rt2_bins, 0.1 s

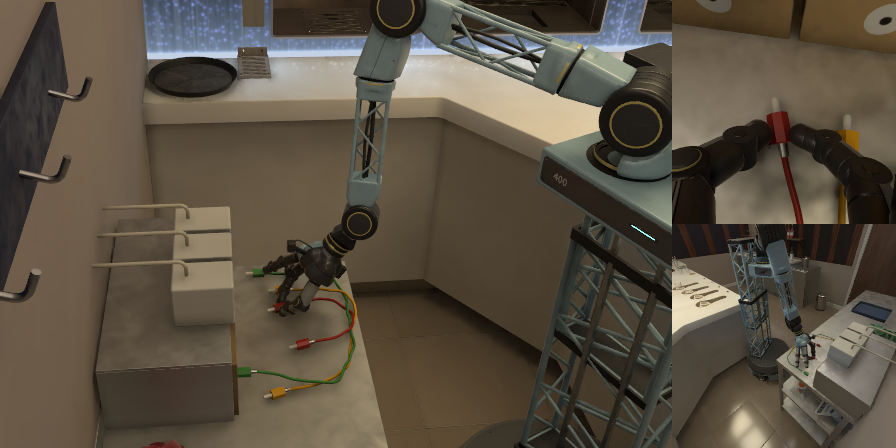R 573 -435 883, 57 -21 -79, -33 -94 1, 14, tips 0 -23 175, 30 106 172, 0 15 177, -30 125 156. Base. Camera 1281 847 2105, -45 -69 -56, -85 52 4

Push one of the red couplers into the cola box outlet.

0 128 128 136 128 128 128 254 128 128 128 128 128 128 128 128 128 128 128 128 128 128 128
